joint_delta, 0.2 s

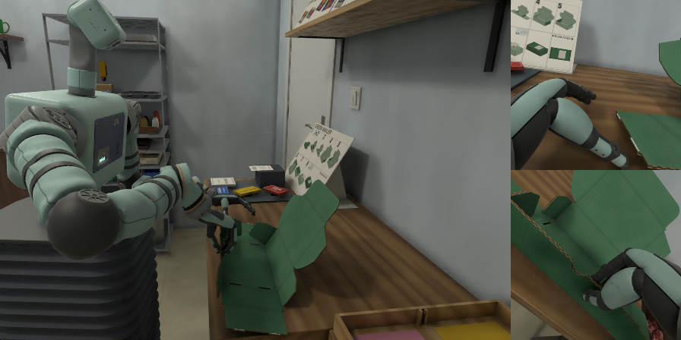R joints 58 64 -66 136 59 -91 108, 413 -150 873, -1 4 -100, 99 14 0, 0, tips 13 31 104, 17 41 104, 2 41 105. L joints -6 28 -17 122 10 -32 91, 440 171 821, 49 -70 -52, -86 -47 -17, 81, tips 13 11 103, 17 -88 105, 4 -90 105. Torso joints 229. Camera 490 -896 1276, 0 96 -27, 100 1 2

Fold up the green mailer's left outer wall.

R500500500500500500500501t504526487i499484491m502492496 L507476491497488487495499t500499500i500499499m500500500
